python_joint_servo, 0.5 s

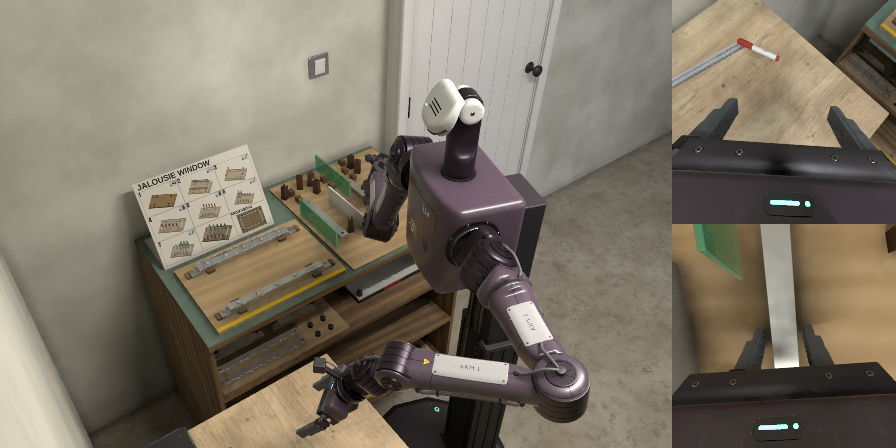R joints 13 12 109 83 13 -75 -54, 25 -707 30, 11 -32 -94, -94 -33 0, 45. L joints 117 92 -128 127 -42 -9 90, 474 273 265, 56 -32 -77, -50 -87 0, 110. Torso joints 891. Base. Camera 605 1066 1425, -19 -75 -63, -97 26 -2
right.servo_j([0.232, 0.210, 1.907, 1.456, 0.224, -1.302, -0.945])
right.gripper.move(0.045)
left.servo_j([2.045, 1.604, -2.225, 2.225, -0.730, -0.152, 1.564])
left.gripper.move(0.110)
torso.move(0.891)
base.move(0.000, 0.000, 0.000)

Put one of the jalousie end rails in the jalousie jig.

right.servo_j([0.229, 0.210, 1.902, 1.457, 0.226, -1.305, -0.942])
right.gripper.move(0.000)
